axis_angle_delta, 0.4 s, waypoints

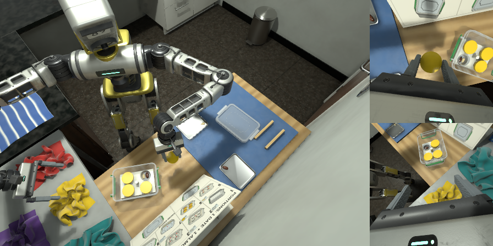R 510 -226 199, -1 71 -71, 100 1 0, 110. L 461 209 135, 30 5 -95, 14 -99 -1, 52. Base. Camera 725 230 960, -45 6 -89, 15 99 -1

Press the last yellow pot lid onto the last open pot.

right position: 0.0 0.0 0.0
left position: 3.3 -13.0 -0.9; rotation: -0.01 0.00 -1.00 7.2; gripper: 4.2
base: 0.0 0.0 0.0
